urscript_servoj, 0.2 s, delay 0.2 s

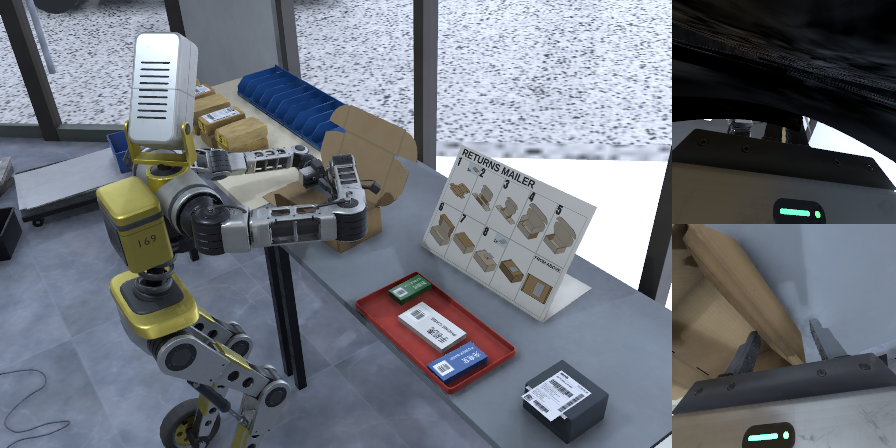R joints 87 31 -94 94 -93 85 -101, 464 -110 855, 0 1 -100, -27 -96 -1, 69. L joints 52 23 -44 39 129 -83 82, 560 109 845, 1 -99 -15, 100 1 -3, 7. Torso joints 351. Base. Camera -350 -1436 1948, 42 71 -57, 83 -55 -7
servoj([1.5204, 0.5370, -1.6364, 1.6331, -1.6186, 1.4755, -1.7645]) # right
rq_move(95) # right
servoj([0.9085, 0.4053, -0.7615, 0.6805, 2.2589, -1.4455, 1.4332]) # left
rq_move(240) # left
set_torso([0.351])
set_base([0.000, 0.000, 0.0000])

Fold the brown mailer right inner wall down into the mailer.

servoj([1.5239, 0.4833, -1.6332, 1.5388, -1.6068, 1.4858, -2.0924]) # right
rq_move(142) # right
servoj([0.9148, 0.4164, -0.7784, 0.6953, 2.2734, -1.4368, 1.4411]) # left
set_torso([0.346])
set_base([0.000, 0.000, 0.0002])
